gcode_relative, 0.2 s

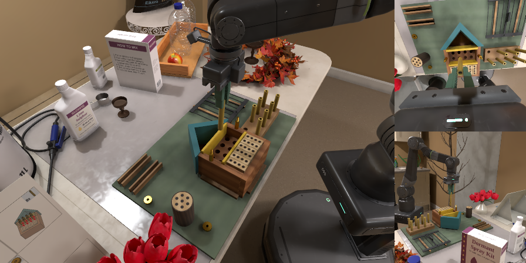R 523 -119 277, -1 0 -100, -62 -78 1, 14. Camera 610 354 671, -3 -69 -73, -100 7 -2

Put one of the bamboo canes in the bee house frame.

G91 G1 X18.5 Y18.4 Z-34.8 A0.0 B0.0 C0.0 S8.4
